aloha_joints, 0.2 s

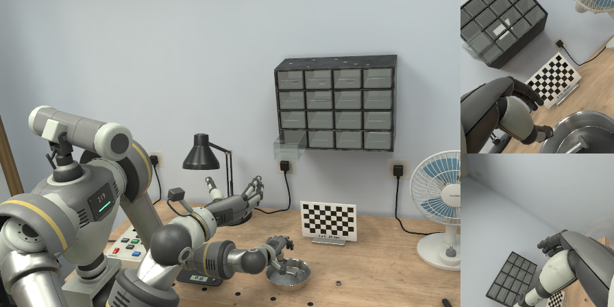R joints 50 35 -21 116 -88 46 -94, 485 -38 618, -25 96 16, 96 26 -10, 81, tips 13 -10 103, 18 89 104, 3 89 105, -11 90 102, -24 88 86. L joints 0 14 -1 96 -58 -82 83, 439 444 109, 13 57 -81, -17 -79 -59, 34, tips 13 -15 105, 20 -62 106, 6 -62 106, -9 -34 52, -19 -33 46. Torso joints 421. Camera 831 -867 1055, -36 85 -39, 93 34 -11
[-0.001, 0.244, -0.016, 1.672, -1.013, -1.431, 1.444, 0.42, 0.013, -0.015, 0.105, 0.020, -0.062, 0.106, 0.006, -0.062, 0.106, -0.009, -0.034, 0.052, -0.019, -0.033, 0.046, 0.879, 0.618, -0.371, 2.033, -1.529, 0.811, -1.636, 1.00, 0.013, -0.010, 0.103, 0.018, 0.089, 0.104, 0.003, 0.089, 0.105, -0.011, 0.090, 0.102, -0.024, 0.088, 0.086, 0.421]

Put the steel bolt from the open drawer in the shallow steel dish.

[-0.001, 0.267, -0.044, 1.785, -1.049, -1.507, 1.363, 0.67, 0.013, -0.004, 0.105, 0.020, -0.073, 0.106, 0.006, -0.073, 0.106, -0.009, -0.034, 0.054, -0.018, -0.033, 0.047, 0.881, 0.618, -0.372, 2.032, -1.530, 0.812, -1.635, 1.00, 0.013, -0.010, 0.103, 0.018, 0.089, 0.104, 0.003, 0.089, 0.105, -0.011, 0.090, 0.102, -0.024, 0.088, 0.086, 0.420]
